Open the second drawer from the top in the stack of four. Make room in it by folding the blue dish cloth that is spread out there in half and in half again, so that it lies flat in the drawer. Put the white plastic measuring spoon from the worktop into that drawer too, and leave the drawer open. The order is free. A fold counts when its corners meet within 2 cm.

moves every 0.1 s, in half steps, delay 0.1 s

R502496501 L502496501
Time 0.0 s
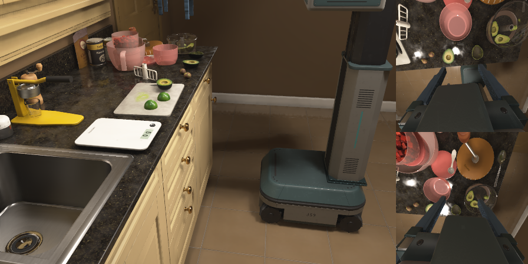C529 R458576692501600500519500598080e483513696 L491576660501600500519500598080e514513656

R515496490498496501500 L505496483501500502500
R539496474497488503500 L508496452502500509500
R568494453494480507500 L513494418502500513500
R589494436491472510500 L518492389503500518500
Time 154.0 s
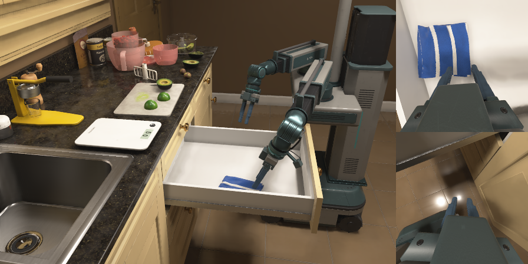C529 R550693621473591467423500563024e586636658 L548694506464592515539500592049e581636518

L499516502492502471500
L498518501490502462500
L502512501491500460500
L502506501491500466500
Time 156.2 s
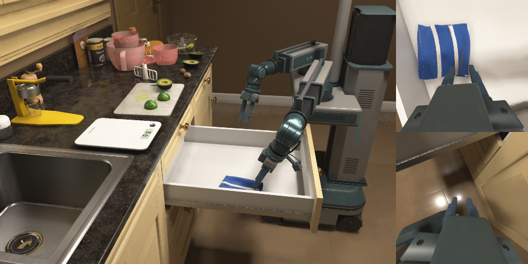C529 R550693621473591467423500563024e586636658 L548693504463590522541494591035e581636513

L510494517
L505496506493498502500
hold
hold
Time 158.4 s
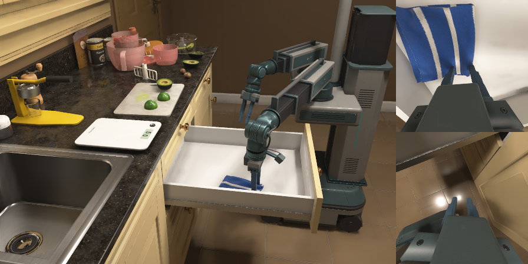C529 R550693621473591467423500563024e586636658 L548698503504599510539489591035e559636517

L501500498488500507500
L499498498488500507500
L499498498490500505500
hold
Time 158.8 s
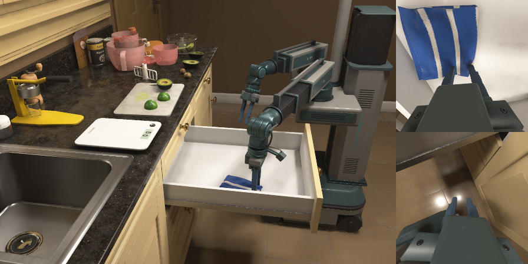C529 R550693621473591467423500563024e586636658 L548699503500600500539500592035e561636523

L501498498499500502500
hold
hold
L499498498494500505500
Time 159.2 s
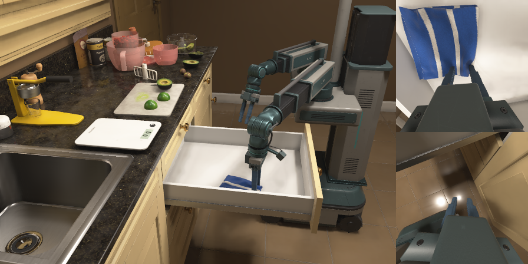C529 R550693621473591467423500563024e586636658 L548699503500600499539501592035e561636524

L499496498488500507500
L500496500485500508500
L500496500488500507500
L500496500492500506500
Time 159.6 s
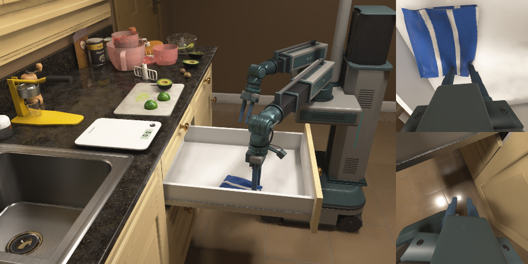C529 R550693621473591467423500563024e586636658 L548699503497600493539508592035e563636527

L501496502
L503496505
L502498507
L502498507
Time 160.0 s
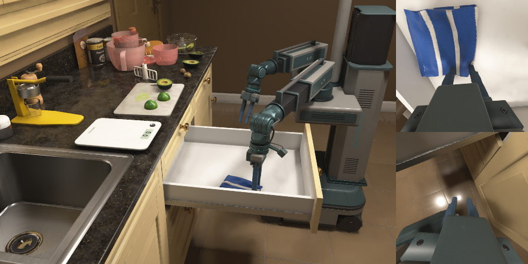C529 R550693621473591467423500563024e586636658 L548698503496599490539511591034e565636530

hold
hold
hold
L501498498
L497498495
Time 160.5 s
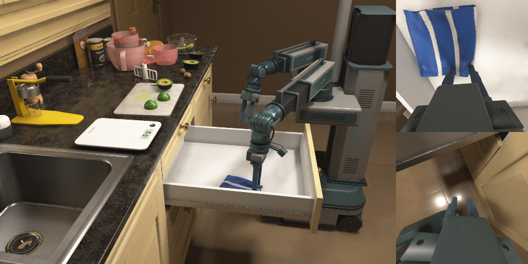C529 R550693621473591467423500563024e586636658 L548698504496599489539511591034e565636530

L496498493
L495498490
L496498491
hold
